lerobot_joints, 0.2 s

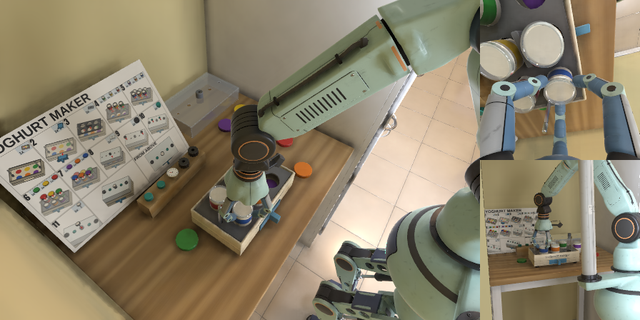R joints -32 23 105 -7 44 -98, 395 252 930, 2 0 -100, -71 71 -1, 44, tips 0 -29 145, 25 15 146, -27 16 146. Torso joints 255. Base. Camera 221 545 1527, 34 -53 -78, -81 -59 4
{"j1.pos": -32.0, "j2.pos": 22.9, "j3.pos": 105.3, "j4.pos": -7.5, "j5.pos": 43.8, "j6.pos": -98.0, "grip.pos": 31, "thumb_x.pos": 0.0, "thumb_y.pos": -29.5, "thumb_z.pos": 145.3, "index_x.pos": 25.3, "index_y.pos": 15.2, "index_z.pos": 146.0, "middle_x.pos": -26.7, "middle_y.pos": 15.6, "middle_z.pos": 146.0, "t1.pos": 255.0, "forward.pos": 0.0, "left.pos": 0.0, "turn_left.pos": 0.0}

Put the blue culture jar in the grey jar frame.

{"j1.pos": -32.1, "j2.pos": 22.1, "j3.pos": 105.0, "j4.pos": -7.4, "j5.pos": 44.8, "j6.pos": -98.1, "grip.pos": 35, "thumb_x.pos": 0.0, "thumb_y.pos": -32.8, "thumb_z.pos": 145.3, "index_x.pos": 28.3, "index_y.pos": 17.2, "index_z.pos": 145.4, "middle_x.pos": -29.0, "middle_y.pos": 17.3, "middle_z.pos": 145.6, "t1.pos": 255.0, "forward.pos": 0.0, "left.pos": 0.1, "turn_left.pos": 0.0}
